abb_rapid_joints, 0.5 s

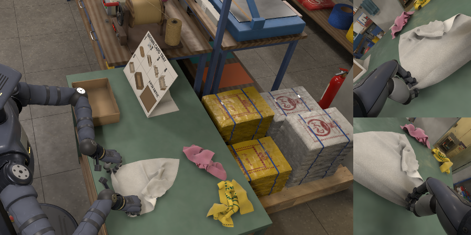R joints 50 73 -70 124 40 -56 55, 472 -285 856, 0 0 -100, 99 11 0, 0, tips 15 36 125, 24 51 126, 6 51 125, -10 41 64, -22 39 58. L joints 67 11 -92 107 30 -95 95, 458 -59 854, 0 -1 -100, -100 0 0, 1, tips 15 -30 123, 22 -45 124, 6 -45 123, -10 -40 64, -21 -39 58. Torso joints 677. Base. Camera 226 -1037 2270, 33 62 -72, 93 -36 11
T_ROB_R: MoveAbsJ [49.6,72.7,-70.0,123.5,39.7,-56.4,55.4], vmax, fine, tool0;
T_ROB_R: g_MoveTo 0.0;
T_ROB_R: Set_thumb [14.9,36.0,125.4];
T_ROB_R: Set_index [24.4,50.5,125.7];
T_ROB_R: Set_middle [5.9,50.9,125.5];
T_ROB_R: Set_ring [-9.8,40.6,63.9];
T_ROB_R: Set_little [-21.6,39.5,58.1];
T_ROB_L: MoveAbsJ [67.3,10.8,-91.7,107.3,29.9,-94.5,94.8], vmax, fine, tool0;
T_ROB_L: g_MoveTo 0.5;
T_ROB_L: Set_thumb [15.3,-29.6,123.4];
T_ROB_L: Set_index [22.0,-44.9,123.8];
T_ROB_L: Set_middle [5.7,-45.3,122.9];
T_ROB_L: Set_ring [-9.5,-40.5,63.8];
T_ROB_L: Set_little [-20.9,-39.5,57.6];
Set_torso [676.9];
Set_base [0.0,0.0,0.0];

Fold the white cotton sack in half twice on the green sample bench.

T_ROB_R: MoveAbsJ [53.4,74.1,-67.1,126.0,46.3,-60.7,52.7], vmax, fine, tool0;
T_ROB_R: Set_thumb [18.1,63.2,114.5];
T_ROB_R: Set_index [20.4,38.5,120.6];
T_ROB_R: Set_middle [5.3,40.4,119.4];
T_ROB_R: Set_ring [-9.7,40.5,59.6];
T_ROB_R: Set_little [-20.8,39.9,53.8];
T_ROB_L: MoveAbsJ [70.0,10.5,-87.6,109.7,33.6,-98.9,93.2], vmax, fine, tool0;
T_ROB_L: g_MoveTo 0.0;
T_ROB_L: Set_thumb [17.5,-51.0,116.4];
T_ROB_L: Set_index [19.3,-35.8,119.6];
T_ROB_L: Set_middle [5.0,-36.4,119.3];
T_ROB_L: Set_ring [-10.4,-40.4,58.3];
T_ROB_L: Set_little [-21.0,-40.0,53.8];
Set_base [0.1,-0.1,0.0];
